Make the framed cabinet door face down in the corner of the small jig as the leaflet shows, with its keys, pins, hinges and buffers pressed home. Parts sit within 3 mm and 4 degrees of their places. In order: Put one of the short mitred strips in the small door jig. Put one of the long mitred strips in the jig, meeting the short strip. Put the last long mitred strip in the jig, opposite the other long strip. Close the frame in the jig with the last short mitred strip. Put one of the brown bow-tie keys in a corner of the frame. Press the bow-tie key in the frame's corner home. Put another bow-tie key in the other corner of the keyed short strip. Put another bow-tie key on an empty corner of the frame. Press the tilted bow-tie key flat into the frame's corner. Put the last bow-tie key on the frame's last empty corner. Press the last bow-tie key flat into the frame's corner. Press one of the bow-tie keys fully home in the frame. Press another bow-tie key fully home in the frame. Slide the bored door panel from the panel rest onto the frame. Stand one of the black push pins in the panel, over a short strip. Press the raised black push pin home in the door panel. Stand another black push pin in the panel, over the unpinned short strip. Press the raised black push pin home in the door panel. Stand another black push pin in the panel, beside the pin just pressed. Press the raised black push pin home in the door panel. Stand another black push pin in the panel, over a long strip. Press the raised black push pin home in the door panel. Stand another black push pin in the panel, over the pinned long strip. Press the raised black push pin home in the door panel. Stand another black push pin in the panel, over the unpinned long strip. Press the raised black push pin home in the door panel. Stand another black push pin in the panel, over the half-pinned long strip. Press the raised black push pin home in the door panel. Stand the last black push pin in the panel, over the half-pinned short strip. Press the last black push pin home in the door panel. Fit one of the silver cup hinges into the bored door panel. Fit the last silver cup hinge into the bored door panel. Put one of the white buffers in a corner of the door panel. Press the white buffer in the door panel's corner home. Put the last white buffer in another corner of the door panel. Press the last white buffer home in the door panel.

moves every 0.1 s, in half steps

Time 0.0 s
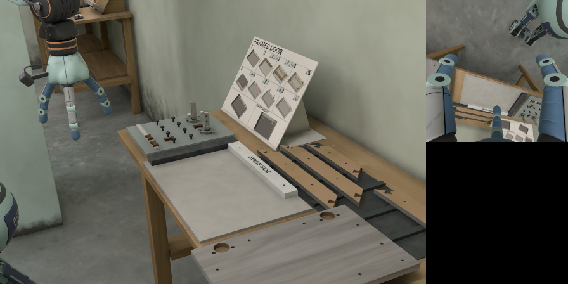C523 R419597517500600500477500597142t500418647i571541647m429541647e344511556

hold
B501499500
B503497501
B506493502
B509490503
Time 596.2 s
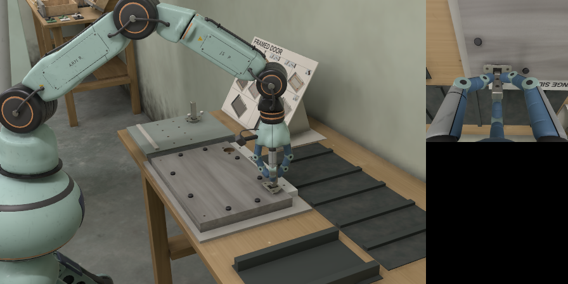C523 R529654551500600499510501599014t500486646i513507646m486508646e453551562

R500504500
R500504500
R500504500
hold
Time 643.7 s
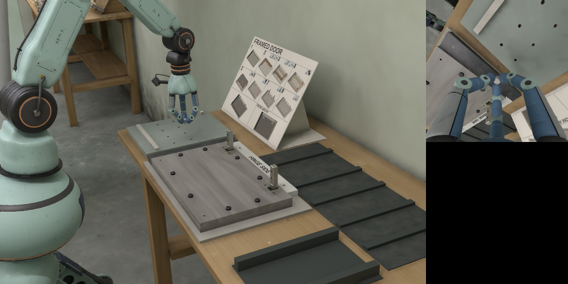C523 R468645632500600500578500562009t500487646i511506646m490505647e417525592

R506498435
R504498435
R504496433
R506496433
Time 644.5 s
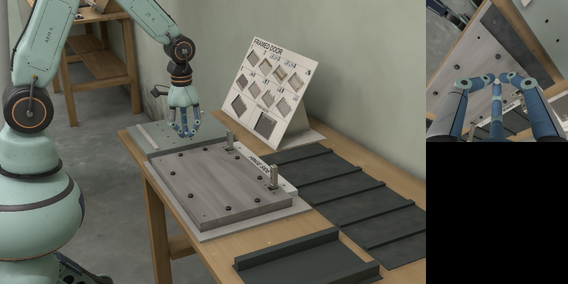C523 R471645603500600500578500562009t500487646i511506646m490505647e414520581

R511500437
R511502435
R511502435
R511502435
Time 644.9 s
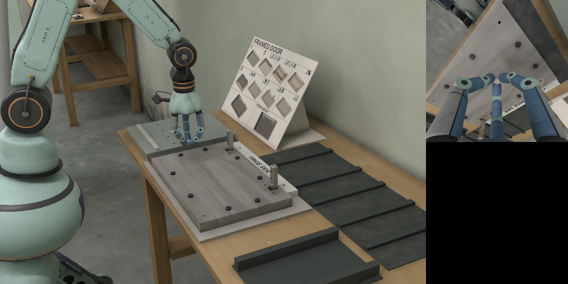C523 R474645589500600500578500562009t500487646i511506646m490505647e415519577

R509502436
R509504436
R510504434
R512502435
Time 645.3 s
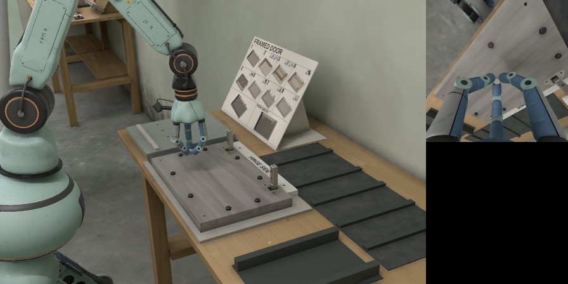C523 R476645575500600500578500562009t500487646i511506646m490505647e416520573

R515502436
R515504436m507497496
R514506434
R514506433
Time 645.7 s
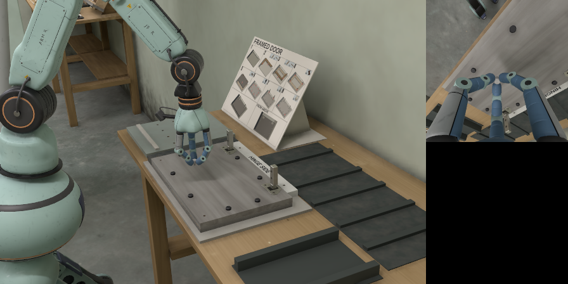C523 R479646560500600500578500562009t500487646i511506646m490506646e419521568

R512506435
R511506435
R507508436
R509508436
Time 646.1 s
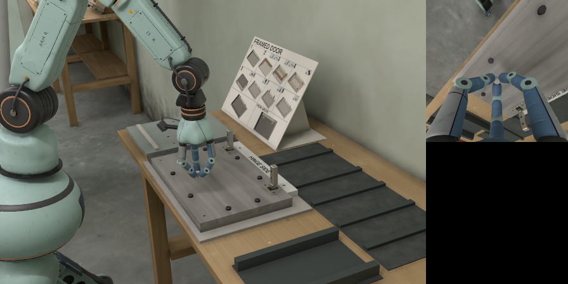C523 R481648546500600500578500562009t500487646i511506646m490506646e423523563

R508508434
R508510432
R511514427
R511518427
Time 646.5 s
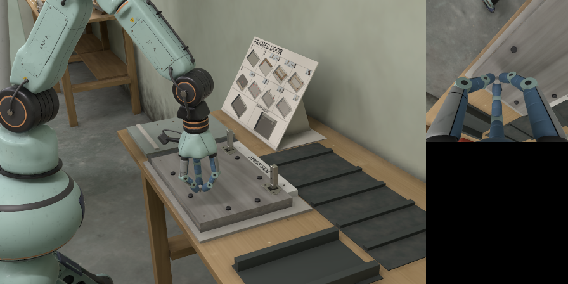C523 R483650533500600500578500562009t500487646i511506646m490506646e427526556

R507522447
R505524470
R503522489
R501522496
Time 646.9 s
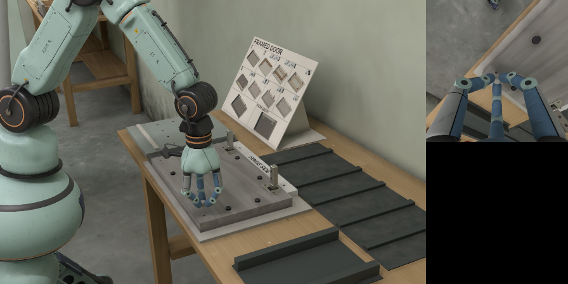C523 R485655523500600500578500562009t500487646i511506646m490506646e431530551

R502514500
hold
hold
hold
hold
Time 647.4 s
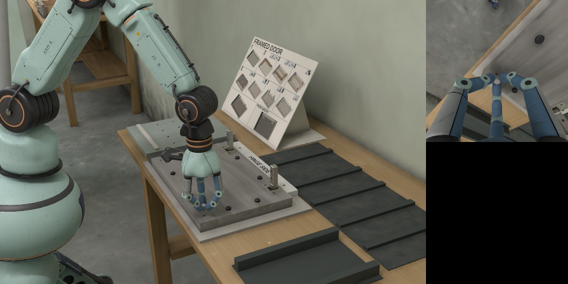C523 R485657523500600500578500562009t500487646i511506646m490506646e432531551

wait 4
R500502498
R498504499
R498506499
R500506500m506497497
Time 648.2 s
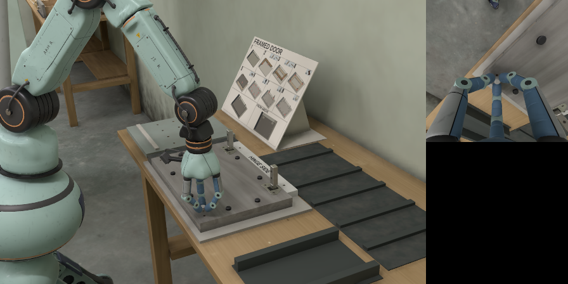C523 R484658522500600500578500562009t500487646i511506646m490506646e433531551

R500506500
R500506498
R500506498
R500506498
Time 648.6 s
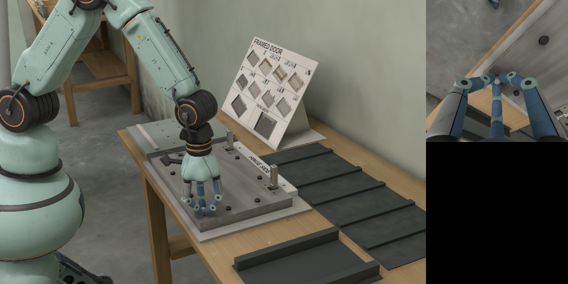C523 R484659522500600500578500562009t500487646i511506646m490506646e433532550

hold
R500502500
hold
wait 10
R502500501
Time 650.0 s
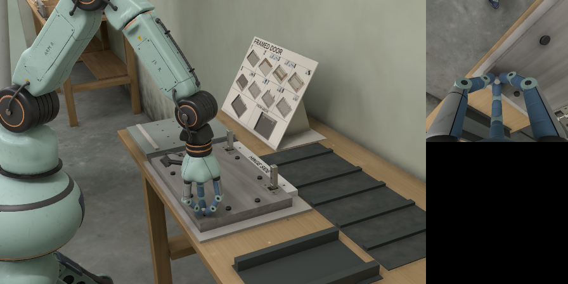C523 R484660522500600500578500562009t500487646i511506646m490506646e434532550

hold
R500500500
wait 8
R500502500
R500504502
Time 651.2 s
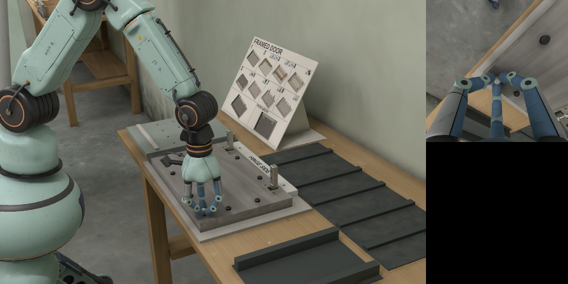C523 R485660522500600500578500562009t500487646i511506646m490506646e434532550

hold
R500504500
hold
R500504498
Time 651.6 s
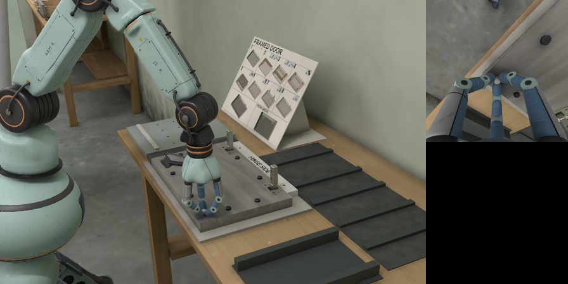C523 R485660522500600500578500562009t500487646i511506646m490506646e434532550

R500504500
R500504500
R500500500t500505497i492497496m507496496
hold
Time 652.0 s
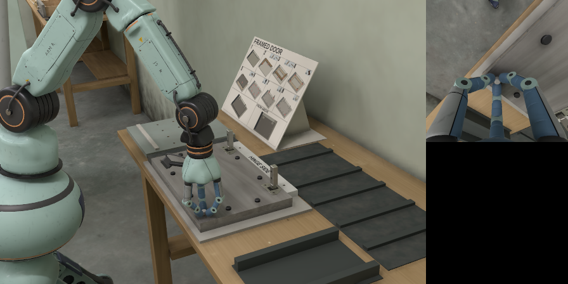C523 R485661522500600500578500562009t500488646i511506646m490506646e434533550

hold
Rt500505498
hold
hold
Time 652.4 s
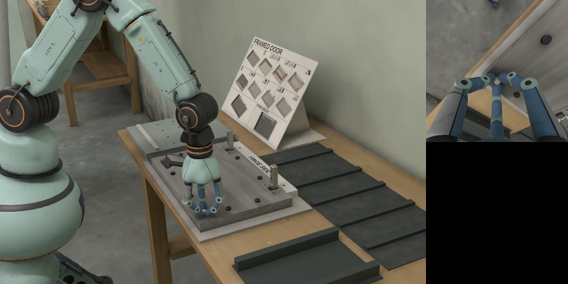C523 R485661522500600500578500562009t500488646i511506646m490505646e434533550

hold
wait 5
Rt500504498i494497497m506498497
R500502500
hold
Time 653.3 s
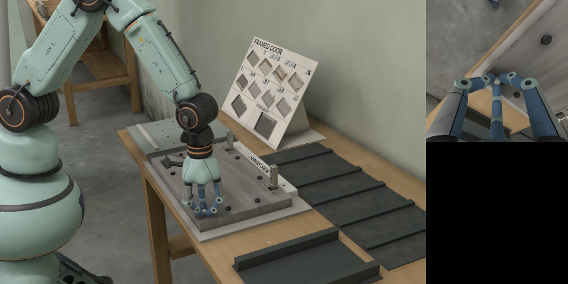C523 R485661522500600500578500562009t500488645i511506646m489506646e434533550

R500504500m507497497
hold
R500502502
hold
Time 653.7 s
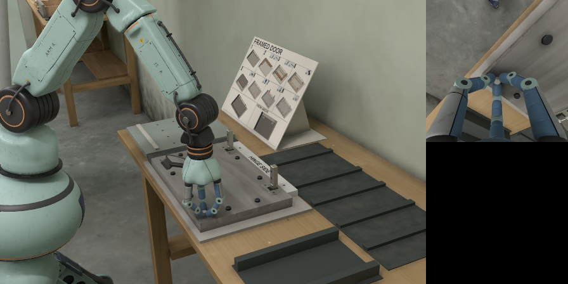C523 R485661522500600500578500562009t500488645i511506646m489506646e435533550

R500502500
hold
hold
Rt500505498i492496496m508496497
Ri491495495m509496496
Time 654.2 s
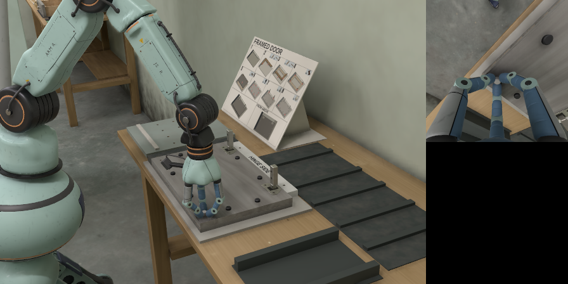C523 R485661522500600500578500562009t500488646i511506646m490506646e435533550

Rt500506497
hold
hold
Ri490496495
